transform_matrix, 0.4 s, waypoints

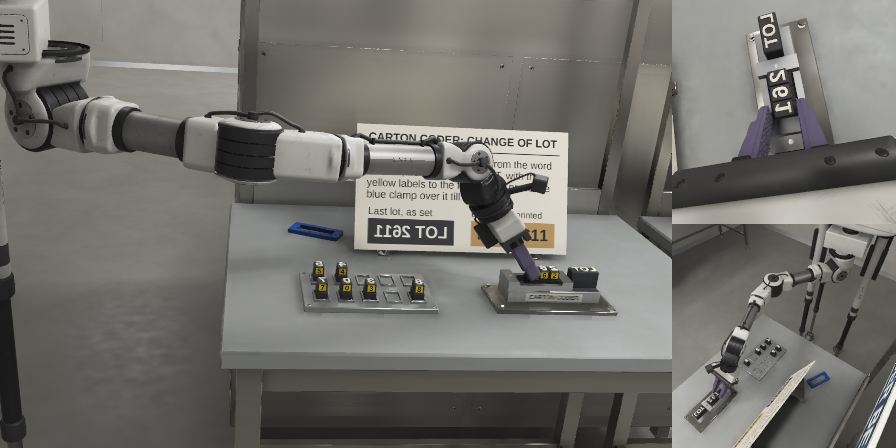R 1014 -196 62, 58 -9 -81, -15 -99 0, 30. Base. Camera 357 -1301 571, 26 90 -34, 97 -25 7
matrix: 0.800 -0.146 0.581 1.014 -0.116 -0.989 -0.089 -0.196 0.588 0.004 -0.809 0.062; gripper: 0.030
base: 0.000 0.000 0.000

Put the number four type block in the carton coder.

matrix: 0.800 -0.146 0.581 0.979 -0.116 -0.989 -0.090 -0.186 0.588 0.004 -0.809 0.090; gripper: 0.034
